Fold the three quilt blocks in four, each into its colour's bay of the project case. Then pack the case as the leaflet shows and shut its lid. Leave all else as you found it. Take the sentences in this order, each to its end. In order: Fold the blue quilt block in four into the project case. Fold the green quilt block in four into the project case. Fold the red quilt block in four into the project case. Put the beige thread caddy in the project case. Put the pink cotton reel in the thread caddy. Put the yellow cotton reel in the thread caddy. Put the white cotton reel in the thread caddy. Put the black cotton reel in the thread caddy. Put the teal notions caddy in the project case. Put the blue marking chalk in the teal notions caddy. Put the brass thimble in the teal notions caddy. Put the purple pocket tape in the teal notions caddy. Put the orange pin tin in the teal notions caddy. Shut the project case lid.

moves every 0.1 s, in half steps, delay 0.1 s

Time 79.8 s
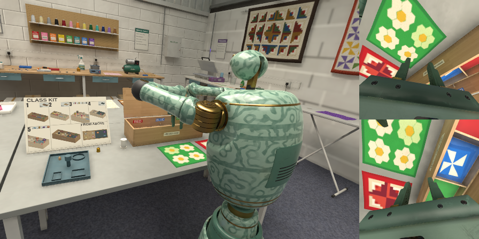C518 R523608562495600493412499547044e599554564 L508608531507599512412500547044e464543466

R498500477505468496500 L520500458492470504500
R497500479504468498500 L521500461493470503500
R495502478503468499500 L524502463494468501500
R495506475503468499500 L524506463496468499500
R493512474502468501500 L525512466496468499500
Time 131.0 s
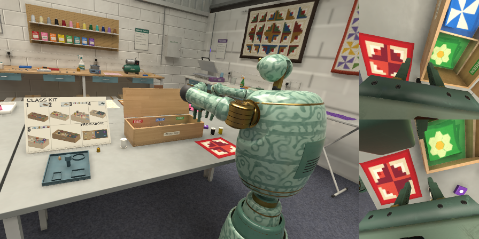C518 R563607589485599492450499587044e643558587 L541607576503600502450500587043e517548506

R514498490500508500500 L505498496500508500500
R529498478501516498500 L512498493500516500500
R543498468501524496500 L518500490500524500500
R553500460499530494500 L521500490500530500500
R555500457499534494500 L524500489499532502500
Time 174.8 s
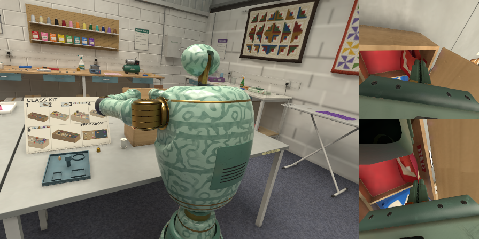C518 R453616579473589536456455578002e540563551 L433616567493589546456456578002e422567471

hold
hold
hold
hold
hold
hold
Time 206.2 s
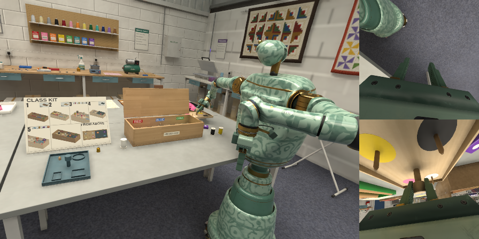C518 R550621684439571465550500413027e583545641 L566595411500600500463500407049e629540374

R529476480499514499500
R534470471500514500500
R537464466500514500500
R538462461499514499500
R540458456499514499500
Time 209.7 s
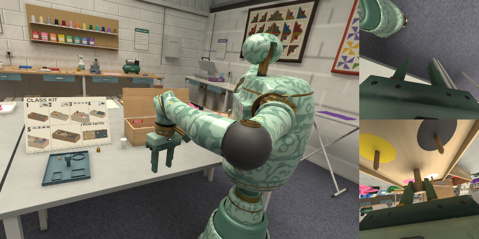C518 R606599617432571517476499403027e628498577 L492595395500600500426500432049e536539335

B541547442
B541547442
B541548441
B541548441
B541547441
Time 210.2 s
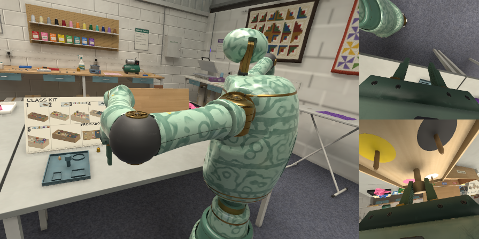C518 R614599591437571531455499411027e628498548 L455595399500600500413500450049e486539331

B541547442
B541547442
B540546443
B539545444
B537544446
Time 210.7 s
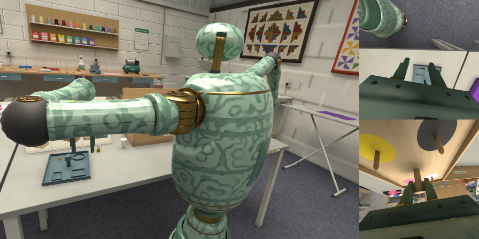C518 R617599565445571544437500422027e621498519 L420595411500600500405500470049e435539339

B536543448
B535541450
B534539452
B532537454
B530535456
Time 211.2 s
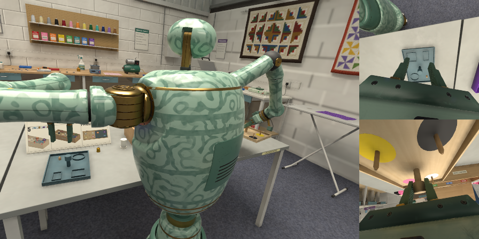C518 R614599542454571554424500436027e609498496 L392595428500600500401500488049e393539354

B528533459
B526531463
B523529466
B521526469
B519523472
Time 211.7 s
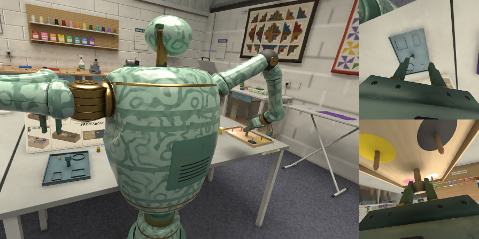C518 R610599525463571559415500447027e598498479 L374595444500600500400500502049e363539371

B516520476
B514517480
B511514483
B508510487
B506507491
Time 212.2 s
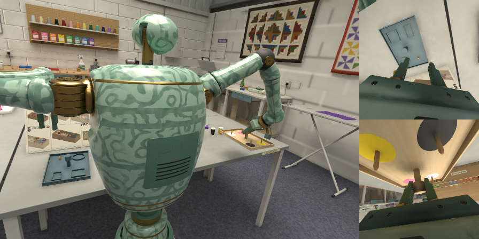C518 R606599516467571562411500454027e590498471 L365595454500600500401500510049e347539383

B504504495
hold
hold
hold
hold
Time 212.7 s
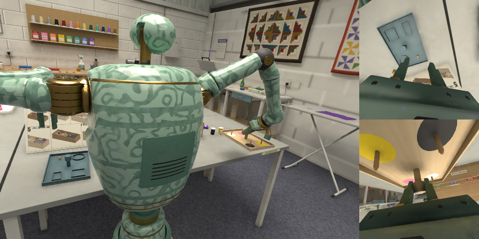C518 R606599515468571563411499455027e588498469 L364595456500600500401500512049e344539386

hold
E501500
E515502
E543505
E577509
E608512
E628514
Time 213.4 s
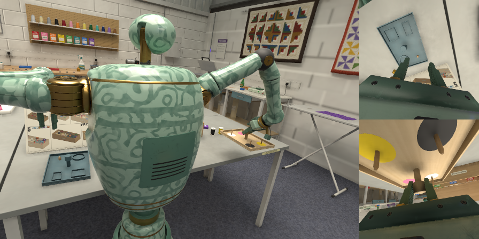C518 R606599515468571563411499455027e589498469 L364595456500600500401500512049e344539386

E634514
E623513
E597511
E561507
hold
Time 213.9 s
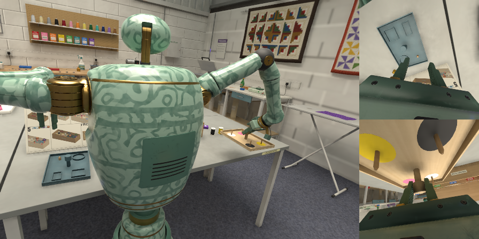C518 R606599515468571563411499455027e589498469 L364595456500600500401500512049e344539386

hold
hold
hold
hold
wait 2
Re505502480
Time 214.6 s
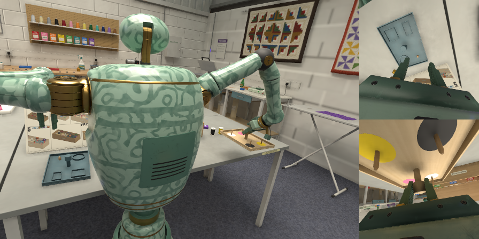C518 R606599515468571563411499455027e589498469 L364595456500600500401500512049e344539386

Re507504460
Re508506452
R500498500e508510452
R496496518500502500500e507508468
R494494542500504500500e503504497
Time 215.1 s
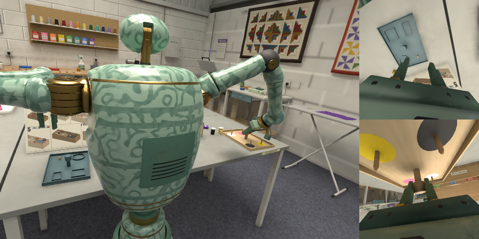C518 R606599515468571563411499455027e590499460 L364595455500600500401500512049e344539386

R489492570500508500500e500502525
R483492593500510500500
R478492602500510500500
R478490602503512499500
R476490595503512499500
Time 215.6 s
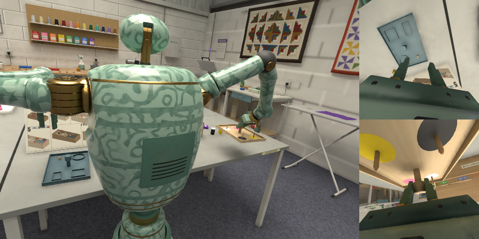C518 R602598537473572564407499462027e590500467 L364595456500600500401500512049e344539386

R474490588502510501500
R471492585502510501500
R468494580500512500500
R469492574500512500500e493506540
R466492569502512501500e494508536
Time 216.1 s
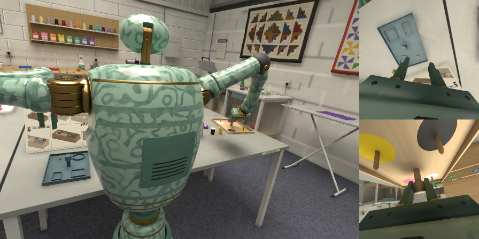C518 R594596560480571567404499472027e589502478 L364595456500600500401500512049e344539386

R464496564502516501500
R465498560502520501500
R465498554501526498500
R460498548500530500500
R456496542500530500500
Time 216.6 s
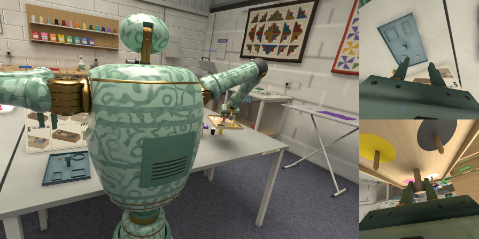C518 R585596577494571570400500491027e590508483 L364595456500600500401500512049e344539386

R455498540502532501500
R452498536502532501500
R451498532502532501500
R450498527500530500500
R449496525500530500500
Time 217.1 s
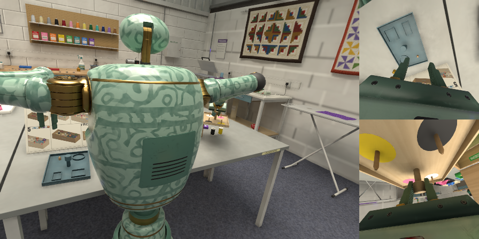C518 R573596586514571569402500520027e594524488 L364595456500600500401500512049e344539386

R451498521500532500500
R450498517500532500500
R446498511501530498500
R437498504503528499500
R427498496502528501500
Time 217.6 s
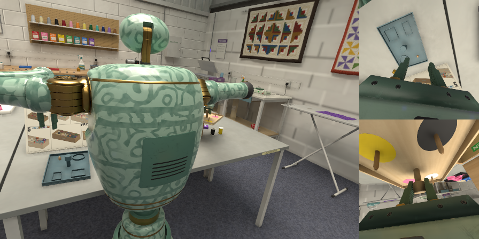C518 R559596591534571562412500548027e588537503 L364595456500600500401500512049e344539386

R417500489500528500500
R410500480498528499500
R405500474500528500500e424550561
R402500471500530500500e416540560
R400498472500528500500e407530557
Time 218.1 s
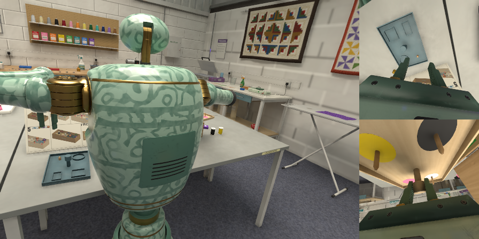C518 R536596587548571551428499569027e573551518 L364595456500600500401500512049e344539386

R402498473501524498500e407520551
R405500474501518498500e412496546
R409502475500512500500e418472542
R411500476500508500500e421454534
R414502475499506502500e418450529
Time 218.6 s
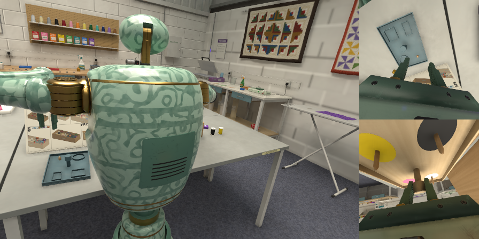C518 R510596580557570542441500581027e549553532 L363595456500600500401500512049e344540386

R414504475499504502500e414452523
R411506476500504500500e408454517
R411504476500506500500e404466509
R414506475
R414508473499504502500
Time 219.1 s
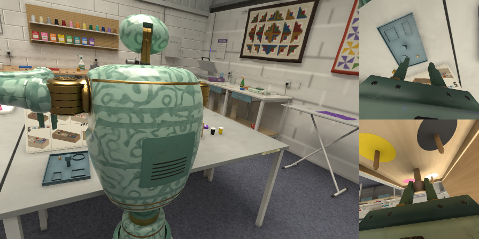C518 R487598574560570539446500584027e525541537 L363595456500600500401500512049e344540386

R415510471499504502500
R415510471500504500500
R429508474500504500500
R446506479
R470502488
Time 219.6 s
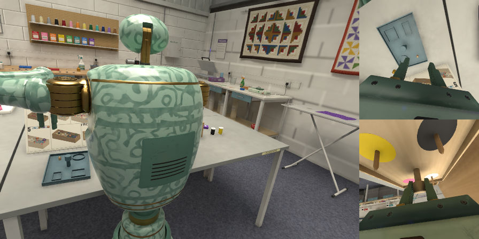C518 R466601567561571536449500586027e502541534 L363595456500600500401500512049e344540386

hold
hold
R500498500
hold
hold
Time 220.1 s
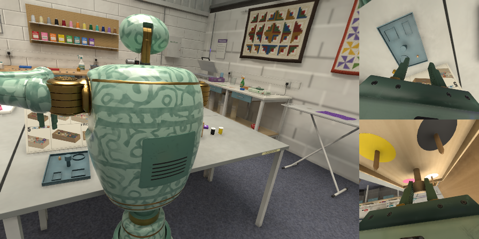C518 R463601566561571536449500586027e498542533 L364595456500600500401500512049e344540386

R501502498
R498508499
R498510499
R496510499
R496510499500502500500
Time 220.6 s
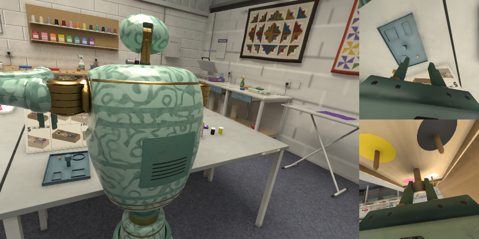C518 R462603566561571536449500586027e497543533 L363595456500600500401500512049e344540386

R498510499
hold
R499500497
hold
R501498498
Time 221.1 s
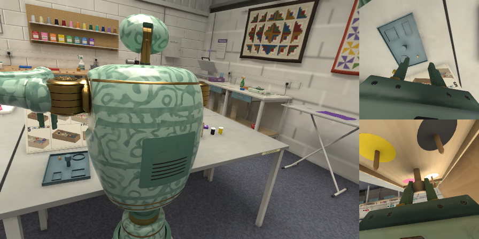C518 R462605566561571535450500586027e496545532 L363595456500600500401500512049e344540386

hold
R502500501
R501500503
R501504503
R500508500
R501510498
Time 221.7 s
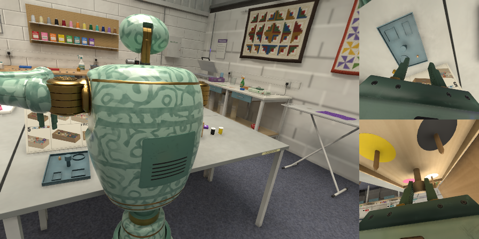C518 R462606567561571535450500586027e496545532 L363595456500600500401500512049e344540386

R501510498
R501510498
R501510498
R501510498
R501510498
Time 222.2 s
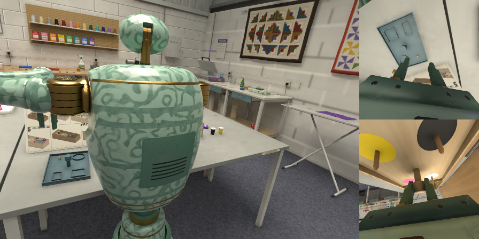C518 R462609567561571535450500586027e496548532 L363595456500600500401500512049e344540386

R501510498
R500508500
R500508500
R501510498
R501510498
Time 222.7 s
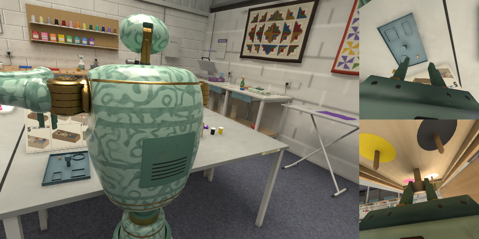C518 R462612567561571535450500586027e496550531 L363595456500600500401500512049e344540386

R501510498
R499508497
R498508499
R500510500
R501510498
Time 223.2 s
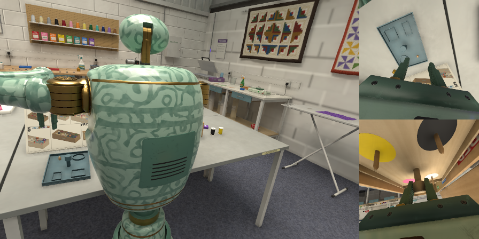C518 R462615567561571535450500587027e495552531 L363595456500600500401500512049e344540386

R501510498
R500510500
R500510500
R499508497
R501510498
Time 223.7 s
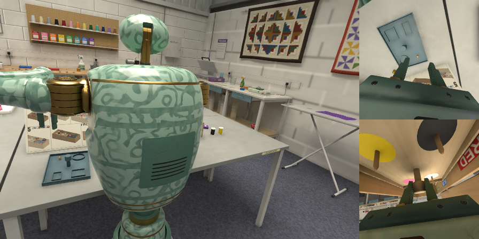C518 R462618567561571535450500587027e494555530 L363595456500600500401500512049e344540386

R501510498
R501510498
R500508500
R500510500
R500510500
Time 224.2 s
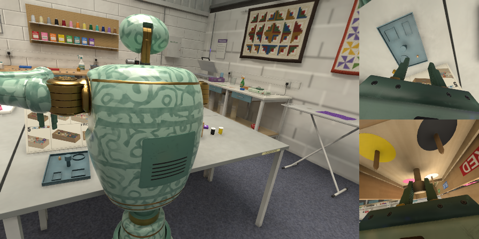C518 R462621567561571535450500586027e494557529 L363595456500600500401500512049e344540386

R501510498
R501508498
R501508498
R501512498
R500498500
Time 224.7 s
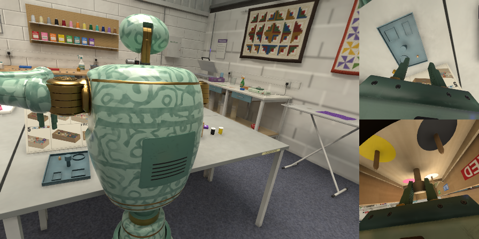C518 R462624566561571536450500586027e493558529 L364595455500600500401500512049e344539386

hold
hold
hold
hold
R501498498
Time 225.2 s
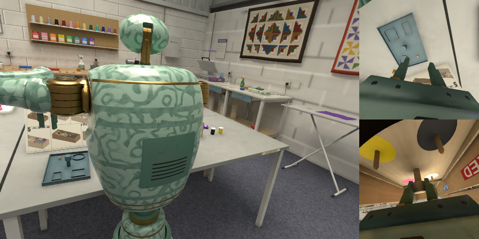C518 R462624566561571536450500586027e493558529 L363595456500600500401500512049e344540386

hold
R503500499
R503502499
hold
R501504498
R501506498
R500498500
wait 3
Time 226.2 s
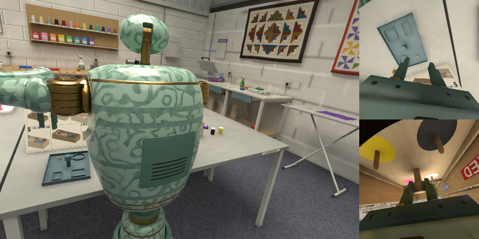C518 R462624567561571536450500586027e493558529 L363595456500600500401500512049e344540386

hold
hold
R503500499500500500519
hold
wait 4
R497488497500500500504
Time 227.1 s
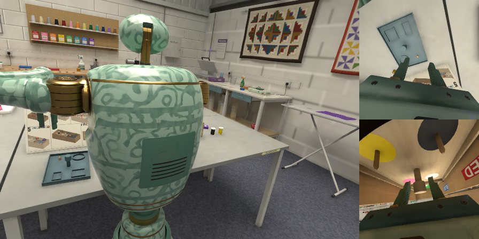C518 R462624566561571536450500586046e493558529 L363595456500600500401500512049e344540386

R487458489
R483430482499498504500
R497416478491496514500
R515416475483494524504
R527430471482492528500
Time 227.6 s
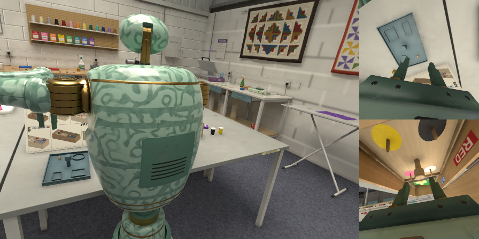C518 R459611563557574535448500585050e497549532 L363595455500600500401500512049e344540386

R532448467480490527500
R536468468480486523500
R538480471480482521500
R541488474481480519500
R543490474481478519503
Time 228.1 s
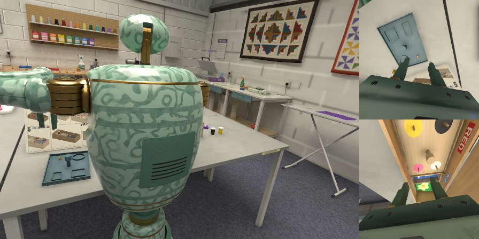C518 R468599555534590527438500578054e521541537 L363595455500600500401500512049e344540386

R545492473481478519500
R544494475481478519504
R542496476482476517500
R541498478483474513500
R541500478486472510500
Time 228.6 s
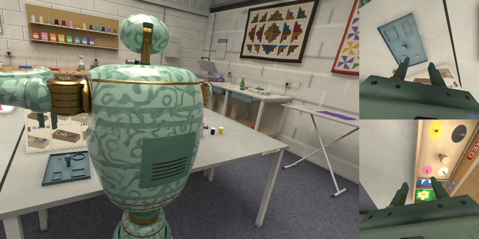C518 R479597549514598516423500563058e544545534 L364595456500600500401500512049e344540386

R541500478487470506500
R541500480488468504500
R540500482488468504504
R539500484487468506500
R537500485488470504500
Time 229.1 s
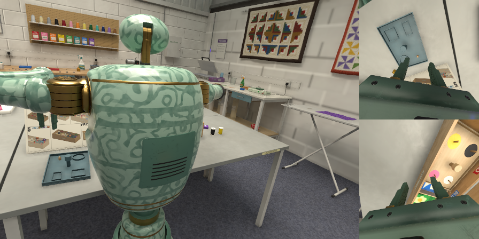C518 R490597544504600507408501539062e559546528 L363595456500600500401500512049e344540386

R529500489490476503500
R519500494493484502500
R510500497497492501500
R503498499500498500503
R501498498500500500500
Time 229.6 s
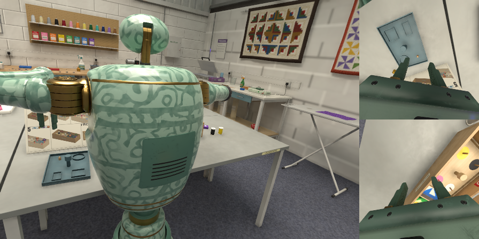C518 R496597541500600500402500521062e567546524 L363595456500600500401500512049e344540386

hold
R501500498500500500494
hold
R500500500
hold
